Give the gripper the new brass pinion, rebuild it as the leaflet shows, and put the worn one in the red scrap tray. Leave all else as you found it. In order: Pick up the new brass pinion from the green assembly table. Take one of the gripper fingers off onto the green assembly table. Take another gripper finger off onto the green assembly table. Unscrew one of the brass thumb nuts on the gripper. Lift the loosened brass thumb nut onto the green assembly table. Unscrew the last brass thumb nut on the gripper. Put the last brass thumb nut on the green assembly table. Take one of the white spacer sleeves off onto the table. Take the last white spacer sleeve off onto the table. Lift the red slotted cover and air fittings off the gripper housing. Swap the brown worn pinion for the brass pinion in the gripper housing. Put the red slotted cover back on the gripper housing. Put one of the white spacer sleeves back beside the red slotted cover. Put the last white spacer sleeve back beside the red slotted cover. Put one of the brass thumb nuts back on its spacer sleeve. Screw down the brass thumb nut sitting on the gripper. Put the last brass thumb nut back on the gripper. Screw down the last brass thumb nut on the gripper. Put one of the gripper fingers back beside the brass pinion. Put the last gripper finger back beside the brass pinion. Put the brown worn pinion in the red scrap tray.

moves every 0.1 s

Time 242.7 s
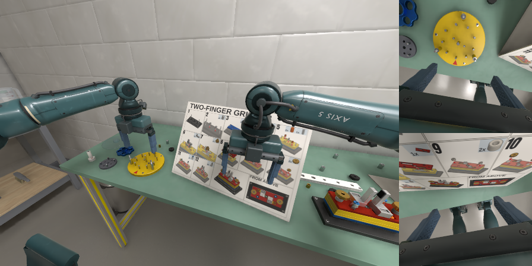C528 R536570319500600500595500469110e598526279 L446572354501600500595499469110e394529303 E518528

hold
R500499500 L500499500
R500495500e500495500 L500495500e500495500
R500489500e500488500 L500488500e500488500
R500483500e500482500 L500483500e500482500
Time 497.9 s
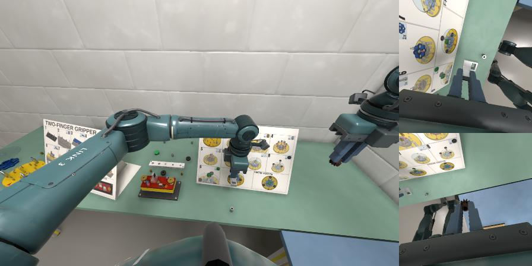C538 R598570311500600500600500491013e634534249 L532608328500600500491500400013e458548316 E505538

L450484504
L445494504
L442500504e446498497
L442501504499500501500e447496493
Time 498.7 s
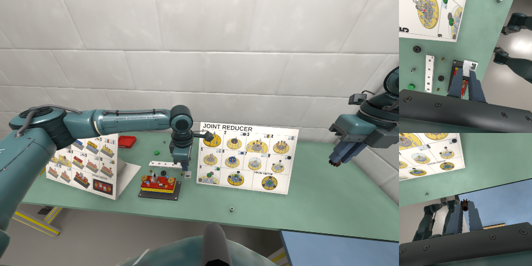C538 R598571311500600500600500491013e635534248 L486604331500600500492500400013e414545311 E505538

L443501505499499500500
L446504505
L455516503
L467529502
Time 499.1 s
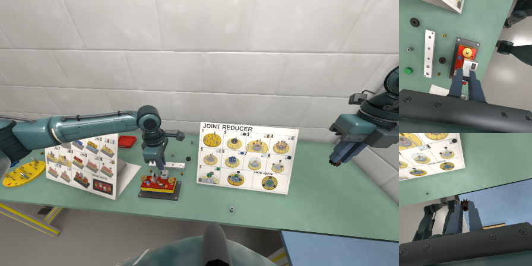C538 R598570311500600500600500491013e635534249 L464607333501600499492499400013e397546300 E505538

L482531501e490508491
L493525501
L499514500
hold
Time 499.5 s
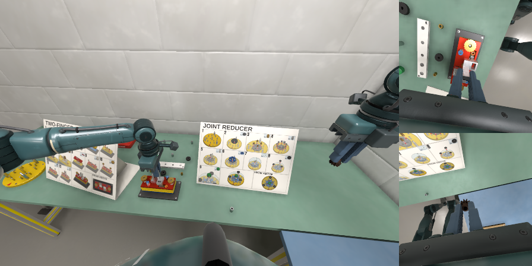C538 R598570311500600500600500491013e635534249 L459617333500600499492499400013e395549298 E505538

hold
hold
L500501501
L500503501
L501505501
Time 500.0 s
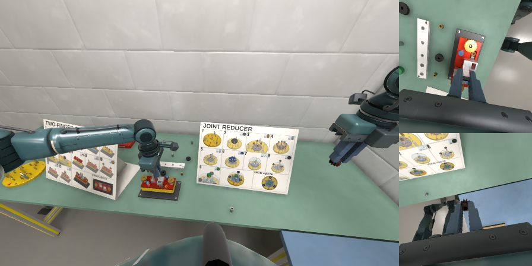C538 R598570311500600500600500491013e635534249 L459618333500600499492499400013e395549298 E505538

L501505500
L500506500
L500506500
L500506500
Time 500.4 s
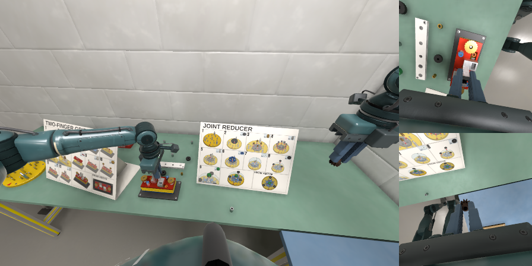C538 R598570311500600500600500491013e635534249 L459620333500600499493499400013e396550298 E505538

L500505500
L500504500
L500502500500501500500
hold
